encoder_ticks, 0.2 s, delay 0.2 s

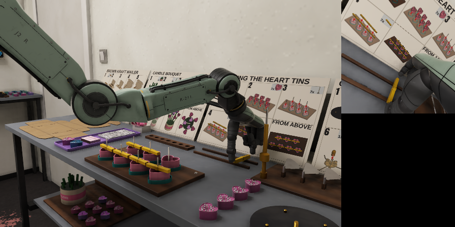R joints 26 36 66 14 -67 -23, 756 -258 34, 1 0 -100, 100 -8 1, 58, tips 19 3 149, 19 109 150, 8 53 89, -13 49 79. Torso joints 669. Base. Camera -26 -736 329, 68 71 -19, 72 -70 0
2342,2457,2803,2204,1283,1790,58,19,3,149,19,109,150,8,53,89,-13,49,79,669,0,0,2048

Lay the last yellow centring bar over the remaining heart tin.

2341,2454,2788,2205,1302,1787,58,20,3,149,20,109,150,8,53,89,-13,49,79,669,0,0,2048
